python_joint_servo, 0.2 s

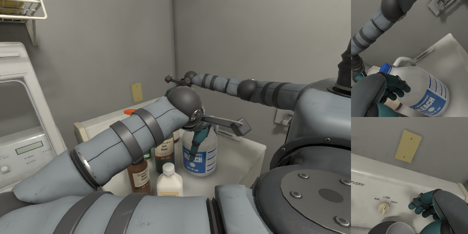R joints 81 28 -65 41 56 -51 39, 710 -252 1123, 23 20 -95, 93 -35 15, 87, tips 15 -4 125, 21 98 125, 4 98 125, -12 99 122, -27 97 106. L joints 81 42 -69 139 68 -65 25, 329 -19 1162, 22 -12 -97, -30 94 -18, 88, tips 15 5 124, 21 -98 125, 4 -98 126, -13 -99 121, -27 -97 106. Torso joints 855. Camera 88 300 1430, 66 -63 -41, -71 -71 -4
right.servo_j([1.415, 0.485, -1.131, 0.718, 0.971, -0.892, 0.677])
right.gripper.move(0.087)
right.move_thumb(0.015, -0.004, 0.125)
right.move_index(0.021, 0.098, 0.125)
right.move_middle(0.004, 0.098, 0.125)
right.move_ring(-0.012, 0.099, 0.122)
right.move_little(-0.027, 0.097, 0.106)
left.servo_j([1.413, 0.741, -1.208, 2.432, 1.191, -1.133, 0.432])
left.gripper.move(0.088)
left.move_thumb(0.015, 0.005, 0.124)
left.move_index(0.021, -0.098, 0.125)
left.move_middle(0.004, -0.098, 0.126)
left.move_ring(-0.013, -0.099, 0.121)
left.move_little(-0.027, -0.097, 0.106)
torso.move(0.855)

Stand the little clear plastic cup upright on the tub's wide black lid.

right.servo_j([1.463, 0.569, -1.149, 0.895, 0.976, -1.005, 0.756])
right.gripper.move(0.088)
right.move_little(-0.028, 0.099, 0.105)
left.servo_j([1.415, 0.740, -1.208, 2.431, 1.192, -1.134, 0.432])
left.move_little(-0.028, -0.099, 0.105)
